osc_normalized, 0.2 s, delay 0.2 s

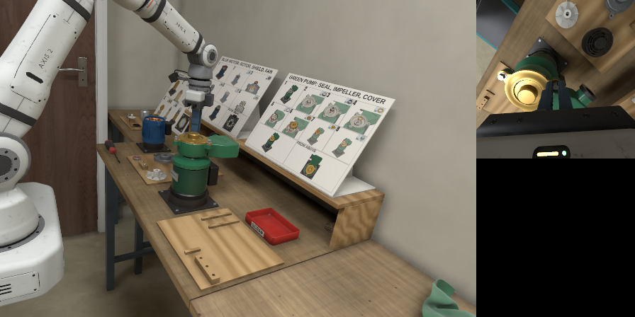R 570 197 1005, -1 -1 -100, 68 73 -1, 9. Camera 137 -709 1292, 52 78 -35, 85 -51 14

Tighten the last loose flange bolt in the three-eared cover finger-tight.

[0.000, 0.000, 0.000, -0.002, -0.005, -0.676, 1.00]
